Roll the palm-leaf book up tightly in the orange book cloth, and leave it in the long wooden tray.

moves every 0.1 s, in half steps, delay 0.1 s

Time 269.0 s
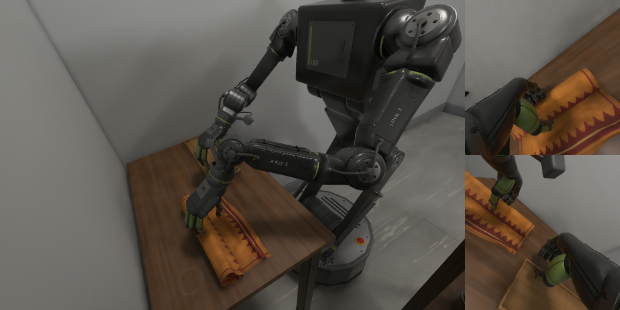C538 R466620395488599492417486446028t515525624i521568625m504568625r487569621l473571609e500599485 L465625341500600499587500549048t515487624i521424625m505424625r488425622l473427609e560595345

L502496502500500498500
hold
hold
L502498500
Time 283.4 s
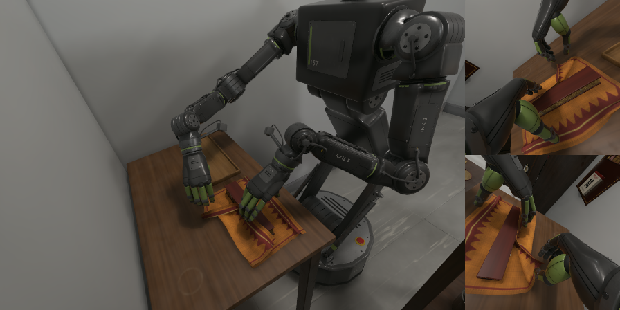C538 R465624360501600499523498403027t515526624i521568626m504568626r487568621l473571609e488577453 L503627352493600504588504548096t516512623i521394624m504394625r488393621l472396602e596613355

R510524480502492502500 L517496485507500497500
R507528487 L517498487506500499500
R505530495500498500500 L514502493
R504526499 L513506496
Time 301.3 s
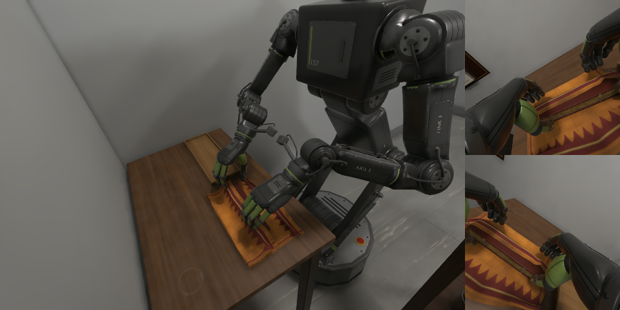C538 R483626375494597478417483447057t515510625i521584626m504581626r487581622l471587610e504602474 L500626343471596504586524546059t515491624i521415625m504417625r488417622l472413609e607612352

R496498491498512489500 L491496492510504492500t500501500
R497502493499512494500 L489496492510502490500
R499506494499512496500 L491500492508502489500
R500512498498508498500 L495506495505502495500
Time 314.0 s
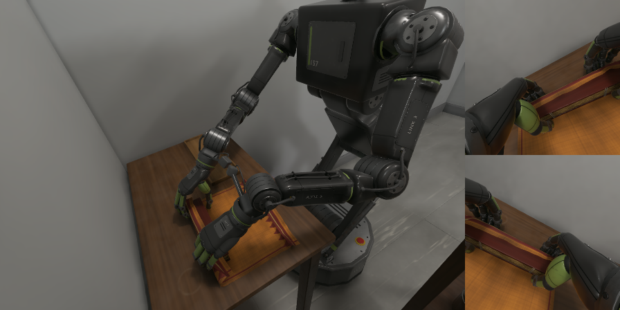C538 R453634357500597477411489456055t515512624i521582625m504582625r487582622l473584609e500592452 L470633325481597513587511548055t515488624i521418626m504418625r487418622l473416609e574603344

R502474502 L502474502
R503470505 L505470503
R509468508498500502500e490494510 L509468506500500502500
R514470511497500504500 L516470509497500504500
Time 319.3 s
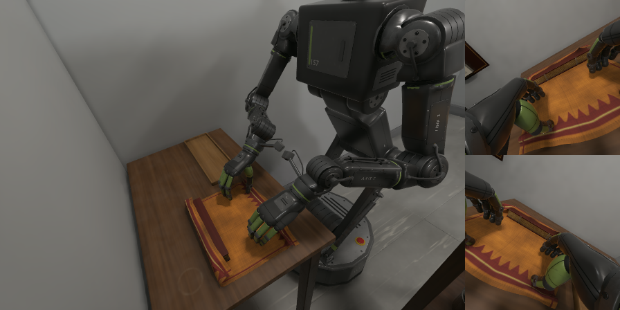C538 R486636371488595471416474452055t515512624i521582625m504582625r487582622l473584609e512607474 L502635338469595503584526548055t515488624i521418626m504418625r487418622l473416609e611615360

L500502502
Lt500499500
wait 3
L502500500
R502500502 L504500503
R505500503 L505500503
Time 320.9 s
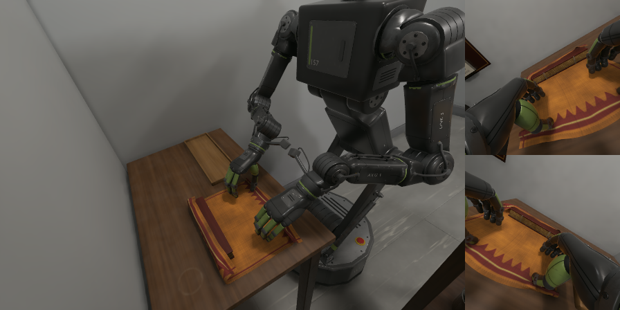C538 R491636374488595470416474452050t515517624i521582625m504582625r487582622l473584609e515609477 L508635340468595503584526548050t516483625i521418626m504418625r487418622l473416609e616615362

R524506513 L524506515t499510500
R524506513t499490501 L522508514t499511500
R524508513t499489500 L522508513t499511500
R524508513t499488500 L524508513
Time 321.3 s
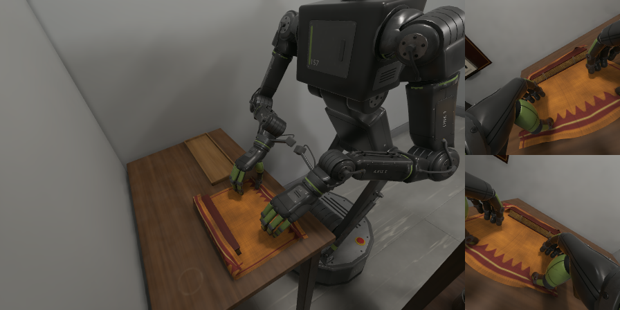C538 R496636376488595470416474452050t515517624i521582625m504582625r487582622l473584609e517610479 L512635343468595503584527548050t516484624i521418626m504418625r487418622l473416609e621614364

R524508513t499487500 L524508515t498512500
R524510513t499487500 L524510515t498512500
R524510515t499487500 L524510513t498513500
R526510515502500500500t499486500 L524510513
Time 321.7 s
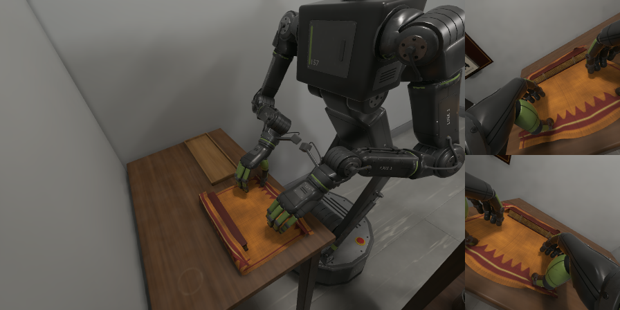C538 R500636378488595470416474452051t515516624i521582625m504582625r487582622l473584609e519611480 L517635346468595503584527548051t516485624i521418626m504418625r487418622l473416609e626614367

R524510515t498486500 L524510513t498514500
R522510513t498485500 L522510513
R520510512 L520510512t497515499
R518510512t498485500 L518510510
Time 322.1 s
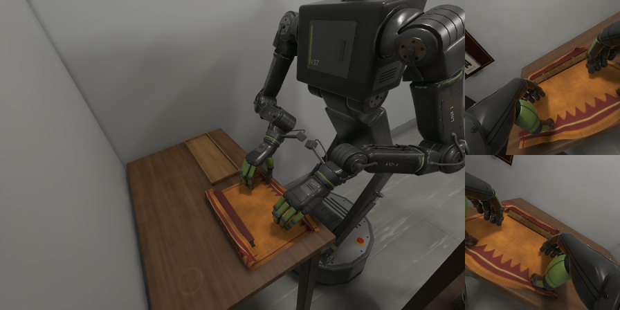C538 R504636381488595470416474452053t515514624i521582625m504582625r487582622l473584609e522612482 L521635348468595503584526548052t516486624i521418626m504418625r487418622l473416609e630612369

R515510509 L515510509
R509510506 L509508506
Lt498512500
R505510503
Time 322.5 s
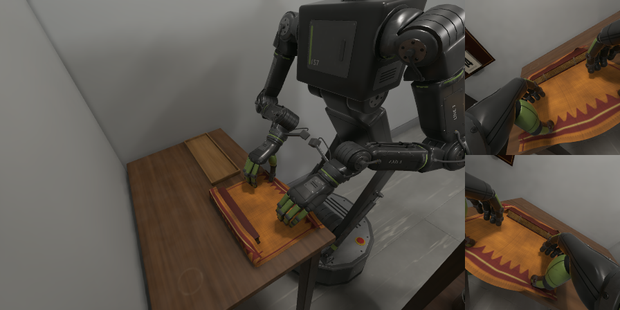C538 R507636382488595470416474452055t515511625i521582625m504582625r487582622l473584609e523613483 L523635349468595503584526548056t515489624i521418626m504418625r487418622l473416609e633612370

hold
L504510503t499510500
Lt499509500
Rt499489499
R505510505 L505510505t499508500
R507510505t499490499 L509508506
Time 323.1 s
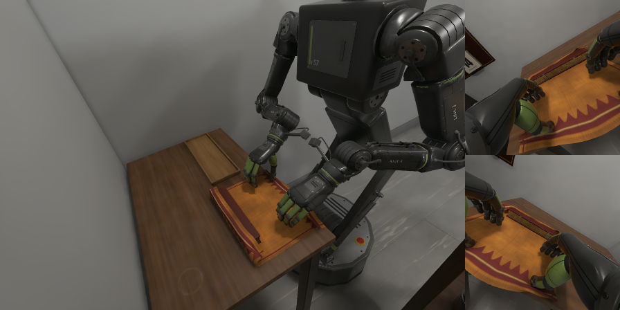C538 R507636382488595471416474452056t515511625i521582625m504582625r487582622l473584609e523613483 L524635349468595503584526548056t515490625i521418626m504418625r487418622l473416609e633612370

R509508506 L511508506t499508499
R511508506 L509508506
R511508508t499491499 L509508508
R511508508 L509506508t499507500
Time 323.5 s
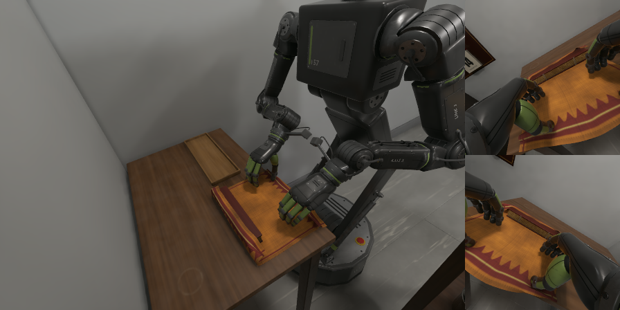C538 R508636383488595471416474452057t515510624i521582625m504582625r487582622l473584609e524613484 L525635350469595503584526548056t515489624i521418626m504418625r487418622l473416609e634611371

Rt499492500 L507506505
R505508503 L505506503t499506500
Rt498493500
Lt499505500
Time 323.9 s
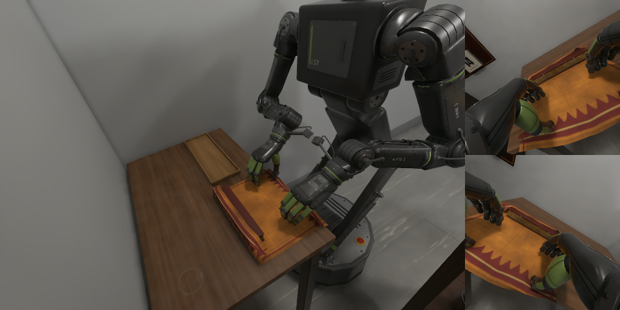C538 R510636384488595471416474452056t515511624i521582625m504582625r487582622l473584609e525613485 L526635351469595503584526548056t515489624i521418626m504418625r487418622l473416609e636611371

Rt499493500
Rt499493500
R502504502 L500502502t499505500
R500500502t499494500 L500498502t499504500
R500494500500500502500 L500494502500500502500
R502488502497500504500 L502488502499500504500t500502500
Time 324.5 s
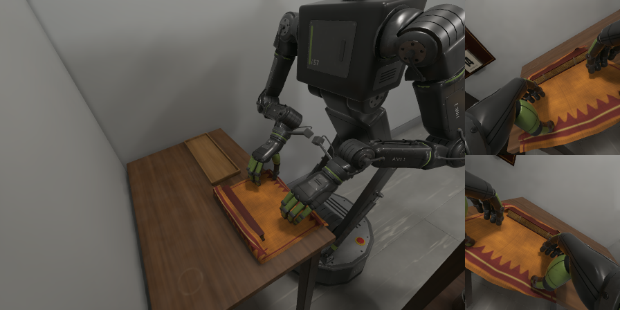C538 R510636384488595471416475451057t515510624i521582625m504582625r487582622l473584609e525614484 L526635351469595503584526548057t515490624i521418626m504418625r487418622l473416609e636611371

R502488502t500501500 L502486502t500498500
R502492502t501505500 Lt501496500
Rt501506500
hold
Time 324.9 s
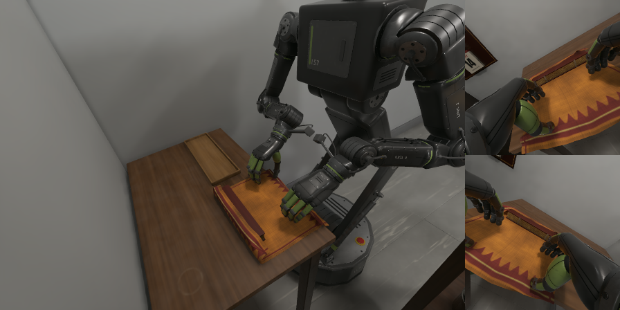C538 R510634384486594470417473452059t514508624i521582625m504582625r487582622l473584609e525614485 L527633351467594503583527548057t514491624i521418626m504418625r487418622l473416609e636610372

hold
Lt500499500
hold
R498502500
hold
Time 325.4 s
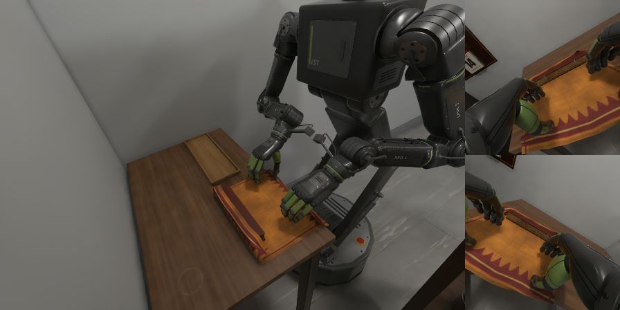C538 R510634384486594470417473452055t515512624i521582625m504582625r487582622l473584609e525614485 L527633351467594503583527548055t515488624i521418626m504418625r487418622l473416609e636610372

hold
hold
R502496500500500502500t500496500i500504500m500504500r500504500l500503500 L504498503498500502500t500504500i500496500m500496500r500496500l500496500
R504496503497500504500 L505496503497500504500
R509494504495500505500m500503500l500503500 L509496506497500505500m500497500
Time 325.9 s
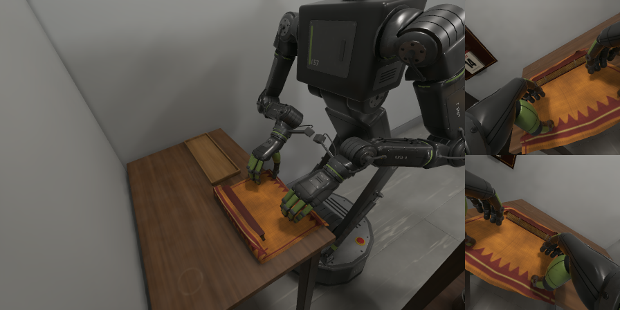C538 R510634383485594470417472452058t515510624i521583625m504584625r487584622l473586609e526614485 L527633351466594502583528547058t515489624i521417626m504416625r487417622l472414609e638610372

R515494507494500509500 L515494509496500509500l500499500
R519494508491500513500 L518494512495500513500
R521494508491500513500 L520494514493500515500r500499500
R523496507491500515500e511502514 L519496516493500515500
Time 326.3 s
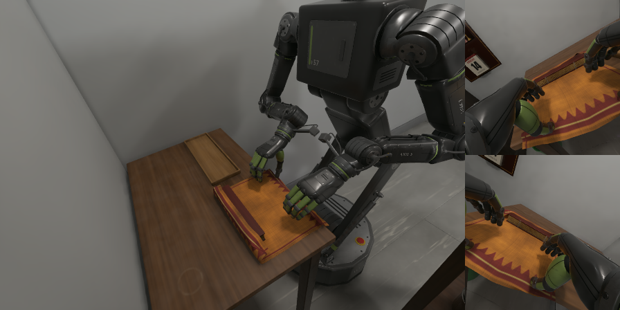C538 R513633384480592465419464453062t515508624i521585625m504585625r487586622l473588609e528614487 L530632352460592500581535547062t515492624i521415626m504415625r487415622l472412609e643608376

R521498506489500514500 L517500516493500515500
R517504505489500514500 L518502514493500515500
R517508505489498514500 L518504512493500515500
R517512505491498513500 L516510511493500515500
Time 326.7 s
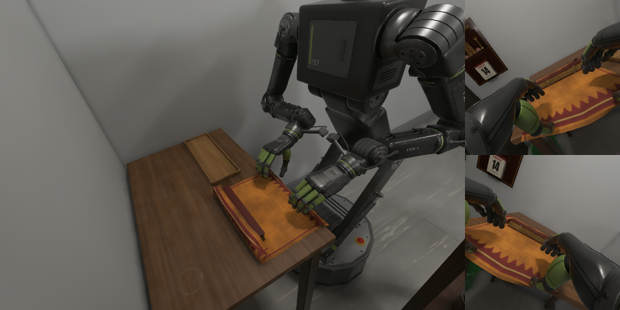C538 R517632385470586459424452457062t515508624i521585625m504585625r487586622l473588609e531615490 L534632355450586495576547544062t515492624i521415626m504415625r487414622l472412609e650603384

R515514505491500513500 L514514511493500515500
R511518504491500513500 L511518508493502515500
R509518504491498513500 L509522508493502515500
R505520503491500513500 L503522505493500513500
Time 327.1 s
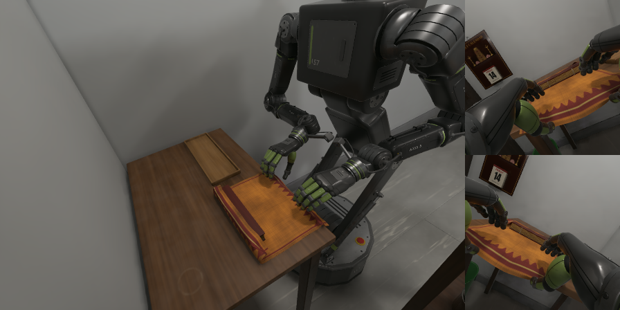C538 R520635386462579453429442460062t515508624i521585625m504585625r487586622l473588609e534615493 L537634358440580491571558541062t515492624i521415626m504415625r487414622l472412609e654599391

R502520502491500513500 L500520502493500513500
R500518500494500509500 L500518500494500511500
R500516502496500507500 L500516500494500509500
R500514500497500505500 L500514500497500505500
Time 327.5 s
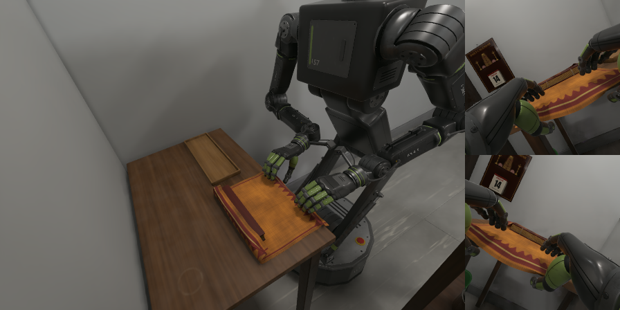C538 R521639386455573448435433463062t515508624i521585625m504585625r487586622l473588609e536615494 L537639358433573487564567537062t515492624i521415626m504415625r487414622l472412609e653599395

R498510500497500504500 L500510500497500504500
R498506500 L498506500
R498504500500500502500 L498504500
R498500500 L500502500500500500500
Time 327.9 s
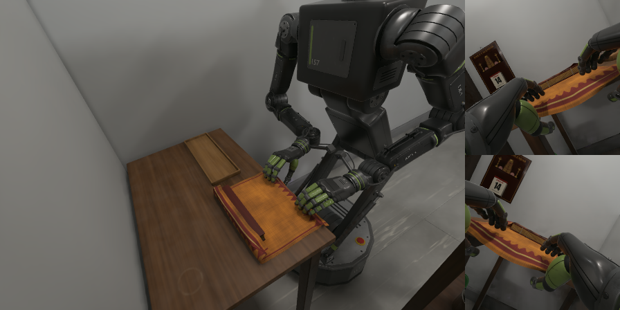C538 R521642386453570447437431464062t515508624i521585625m504585625r487586622l473588609e536615494 L537641358430570485562570536062t515492624i521415626m504415625r487414622l472412609e652600396

hold
hold
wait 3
L496500499
hold
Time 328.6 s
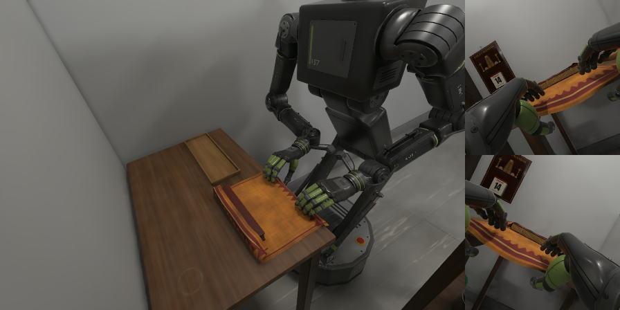C538 R521642386452570447438430464062t515508624i521585625m504585625r487586622l473588609e536615494 L538642358430570485562570536062t515492624i521415626m504415625r487414622l472412609e652600396

hold
L498498500
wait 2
R498500500 L498500500
R496500499 L496500499
R493500496 L492500498
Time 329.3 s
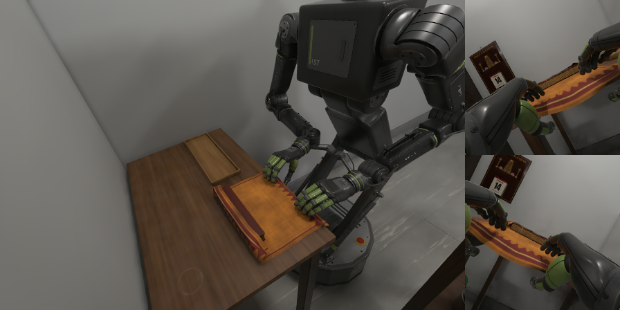C538 R521642386452570447438430464062t515508624i521585625m504585625r487586622l473588609e536615494 L537642358430570485562570536062t515492624i521415626m504415625r487414622l472412609e652600396

R491502494 L491500496
R489502492 L487500493
R487500491500500498500 L485500493
R483498493 L485498493
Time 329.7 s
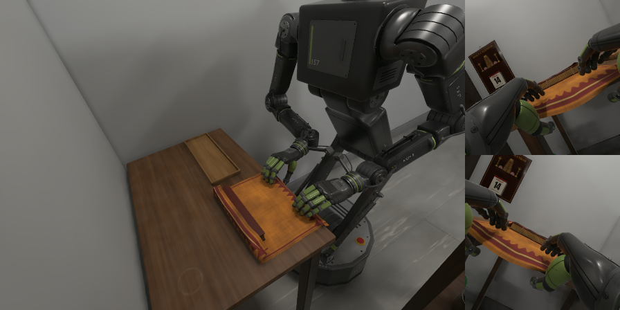C538 R519642385452570447438430464062t515508624i521585625m504585625r487586622l473588609e535615493 L535642357430570485562570536062t515492624i521415626m504415625r487414622l472412609e651601395

R483498495 L485498493
R487496495 L485498493
R491492494 L487494495
R495486497 L494488499
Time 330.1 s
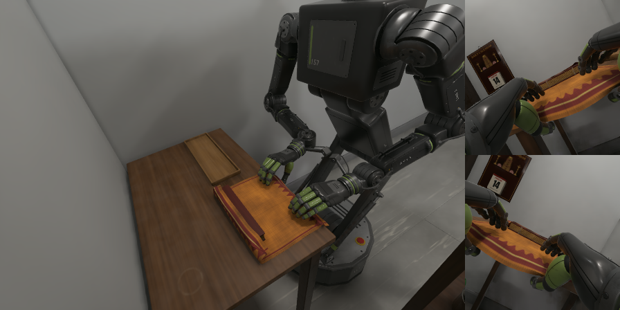C538 R516642384453570447437431464062t515508624i521585625m504585625r487586622l473588609e534615492 L532641355430570485562570536062t515492624i521415626m504415625r487414622l472412609e648603394

R500484500 L500484500
R502482502 L502484502
R502482500e494500501 L502484502
R502484502500500498500 L502484500502500498500
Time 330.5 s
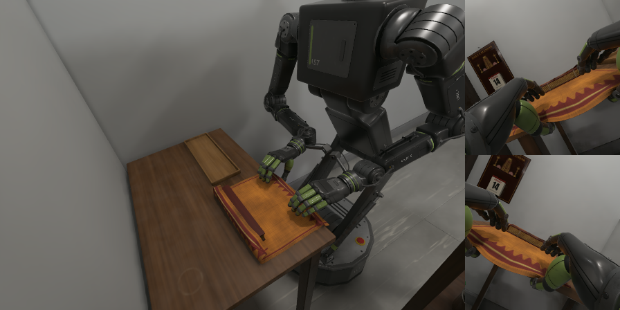C538 R516638383453570447437431464063t515507624i521585625m504585625r487586622l473588609e534615492 L532638355430570485562570536063t515492624i521415626m504415625r487414622l472412609e649603393

R502484502 L500484500
R500486502503500496500 L500482500501500496500
R498486500503500496500 L500482502501500496500
R498484500503500496500 L498482502503500496500
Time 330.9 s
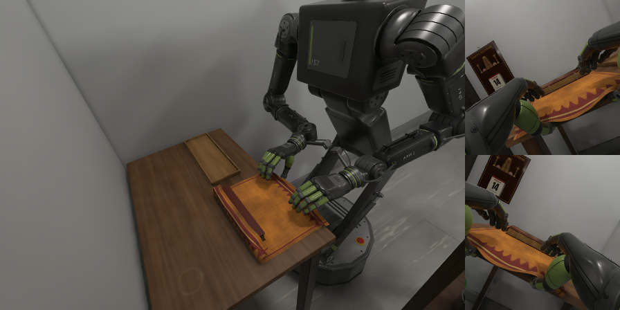C538 R517635384454572448436432463063t515507624i521585625m504585625r487586622l473588609e533615493 L533635355431571486563568537063t515492624i521415626m504415625r487414622l472412609e650602392

R498484500503500495500 L498482500503500495500
R496486499503500495500 L496482499503500495500
R496486499503500495500 L496486499503500495500
R494488499 L495488497503500496500
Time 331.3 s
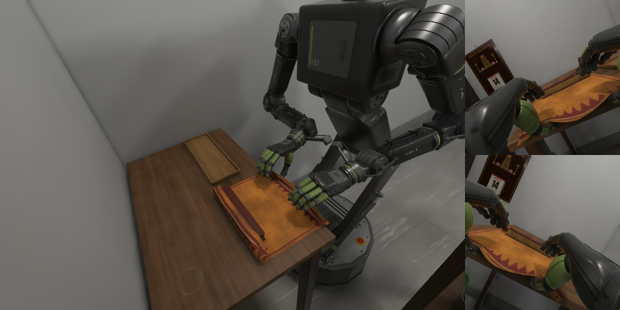C538 R517632384457575449434436462063t515508624i521585625m504585625r487586622l473588609e533615492 L532631355434574488566565538063t515492624i521415626m504415625r487414622l472412609e651602391

R495490497501500496500 L493488496503500496500
R495492497501500496500 L493492496
R494492499 L494494499500500498500
R496496499500500498500 L496496499500500498500
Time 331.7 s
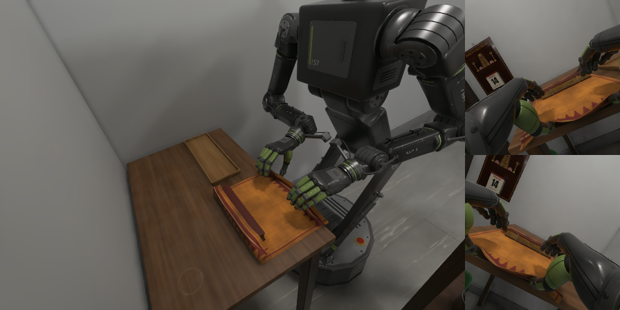C538 R516630383459576450432438461063t515508624i521585625m504585625r487586622l473588609e532615492 L531630355436576489567563539063t515492624i521415626m504415625r487414622l472412609e651602389

R498498500
hold
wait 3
R498500500t500507500i500494500m500495500r500495500l500496500 L498500500500500498500t500494500i500505500m500505500r500505500l500504500
R498500500502500498500
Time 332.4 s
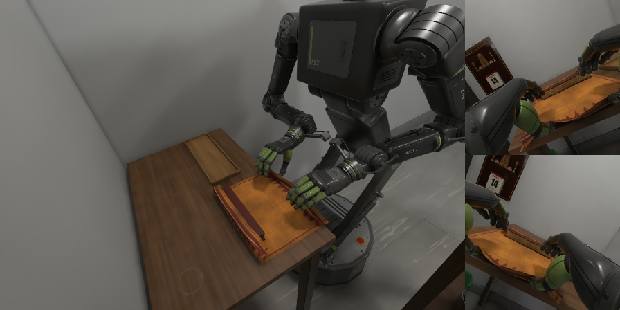C538 R516630383459577450432438461063t515508624i521585625m504585625r487586622l473588609e532615491 L531629355436576489568562539063t515492624i521415626m504415625r487414622l472412609e650603388

R498500500503500496500m500495500r500495500 L498500500503500496500t500494500m500505500l500504500
R496502499503500495500t500505500i500495500m500495500r500495500l500497500 L496502499503500495500t500495500i500505500m500505500r500505500l500504500
R496502499503500495500t500504500i500495500m500495500r500495500l500496500 L496502499503500495500t500496500i500505500m500505500r500505500l500504500
R496502499503500495500t500504500i500495500m500495500r500495500 L498502500503500495500t500496500i500505500m500505500r500505500l500504500
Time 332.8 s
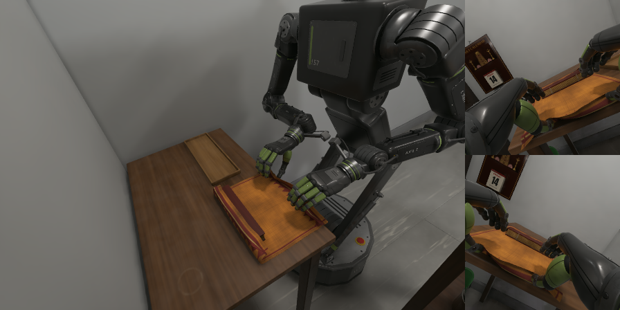C538 R515630383461578452430441460050t515514624i521579625m504580625r487580622l473583610e532615491 L531630354438578490569560540050t515486624i521420626m504420625r487419622l472417610e650603387

R496502499503500495500t500504500i500495500m500495500r500495500l500497500 L496502499503500495500t500496500i500505500m500505500r500506500l500504500
R496502499504500493500i500495500m500495500r500494500l500497500 L496502499503500495500t500496500i500506500m500505500r500506500l500504500
R496502499503500495500t500503500i500495500m500495500r500494500l500497500 L496502499503500495500i500505500m500505500r500506500l500504500
R496502499503500496500t500503500i500495500m500495500r500494500l500497500 L496502499503500495500t500496500i500506500m500505500r500506500l500504500
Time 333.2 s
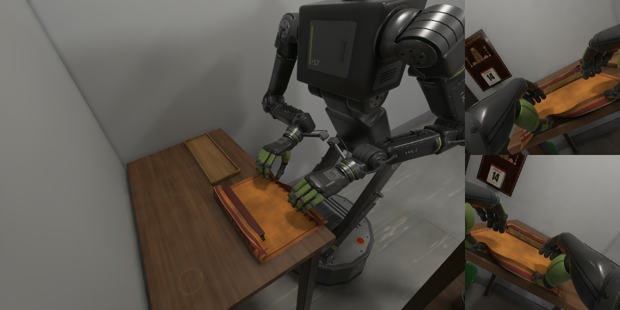C538 R515631383465581454427445458039t515519624i521573625m504573625r487574622l473579610e532615490 L530631354442581492572556542039t515481624i521427626m504427625r487427622l472423610e649604385

R498502502503500496500t500504500i500495500m500495500r500494500l500497500 Lt500496500i500506500m500505500r500506500l500504500
R498500500501500496500t500504500i500495500m500495500r500494500l500496500 L498500500501500496500t500496500i500506500m500505500r500506500l500504500
Rt500504500i500495500m500495500r500494500 Lt500496500i500506500m500505500r500506500l500505500
R498500500500500498500t500504500i500495500m500495500r500494500l500496500 L498500500t500496500i500506500m500505500r500506500l500505500
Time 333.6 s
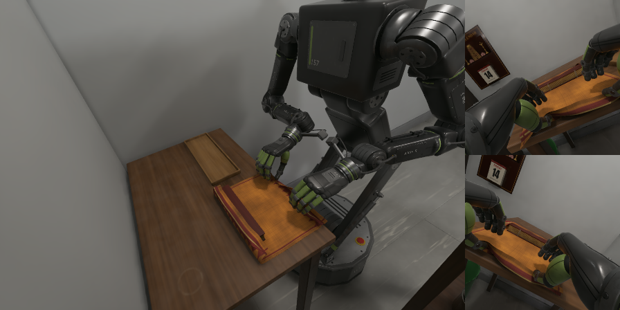C538 R515632382467583455426448457029t515523624i521566625m504567625r487566622l472575610e531615490 L530631354445583494574552543028t515477624i521434626m504433625r487434622l472427610e648604383

Rt500504500i500495500m500495500r500494500l500496500 Lt500496500i500506500m500505500r500506500l500505500
Rt500504500i500495500m500495500r500494500l500496500 Lt500496500i500506500m500505500r500506500l500506500
Rt500504500i500495500m500495500r500494500l500495500 Lt500496500i500506500m500505500r500506500l500506500
Rt500504500i500495500m500495500r500494500l500495500 Lt500495500i500506500m500505500r500506499l501506500
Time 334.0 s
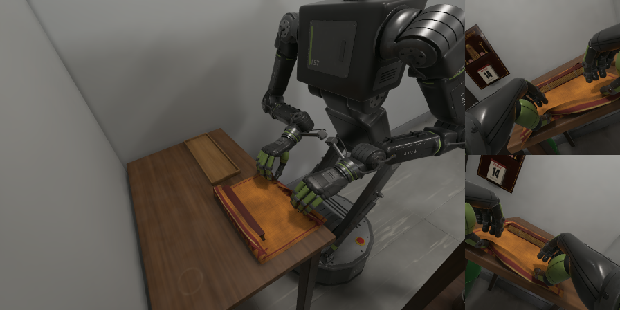C538 R515632382468583455426448457018t515527624i521560625m504561625r487559622l472570610e531615490 L530631354445583494574552543017t515473624i521441626m504439625r487441622l472434610e648604383

Rt500504500i500495500m500495500r500494500l500494500 Lt499495500i500506500m500505500r500506499l501506500
Rt500504500i500495500m500495500r500494499l500494500 Lt499495500i500507499m500505500r500506500l500506500
Rt500504500i500495500m500495500r500497499l500494500 Lt500495500i500507499m500505500r500505500l500506500
Rt500505500i500496500m500495500l500494500 Lt500495500m500505500r500505500l500506500
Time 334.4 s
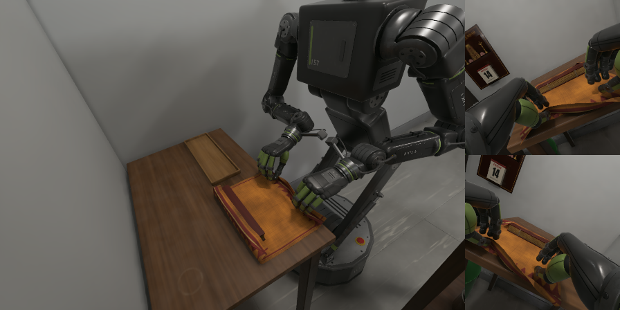C538 R515632382468583455426448457008t515532624i521555626m504555625r487552622l472563610e531615490 L530631354445583494574552543005t515467624i521448626m504445625r487448621l472441610e648604383

Rt500505500m500497500l501494500 Lt500495500m500505500l500506500
Rt499505500l501494500 Lt500494500m500505500l500506499
Rt499505500l500495500 Lt500492500m500504500
Rt500497500i500507500m500509500r500508500l500505500 Lt501491499
